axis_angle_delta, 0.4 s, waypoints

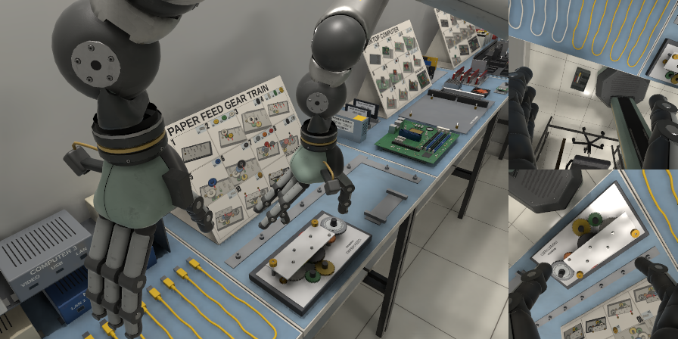R 420 23 974, 0 0 -100, 75 66 1, 95, tips 0 -58 145, 23 103 129, 0 56 147, -23 103 129. L 474 341 1120, 0 0 -100, 0 -100 0, 126, tips 0 76 145, 23 -74 147, 0 -74 147, -23 -74 147. Base. Camera 233 533 1426, 44 -71 -55, -87 -49 -5

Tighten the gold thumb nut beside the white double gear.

right position: -4.7 -4.4 1.9; rotation: -0.01 0.02 1.00 11.2; gripper: 11.9; thumb: 0.0 -1.2 0.0; index: 0.0 0.0 0.0; middle: 0.0 1.2 0.0; ring: 0.0 -0.1 0.0
left position: 0.0 0.0 0.0; rotation: 0.98 0.21 0.03 0.1
